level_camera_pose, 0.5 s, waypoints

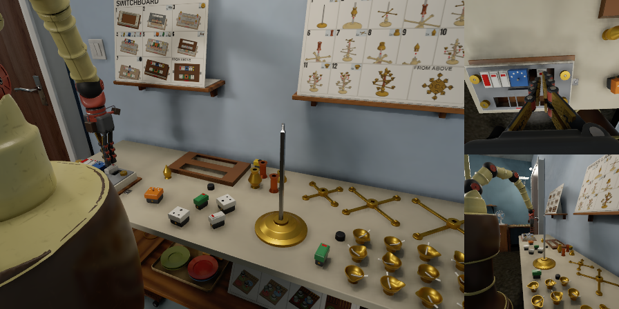R -486 503 1013, 0 100 0, 89 0 -45, 4. Base. Camera 593, -2 45 89, 100 5 0
R378626503500600500589500455004 B500500500

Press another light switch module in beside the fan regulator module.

R379630503500600500589500455007
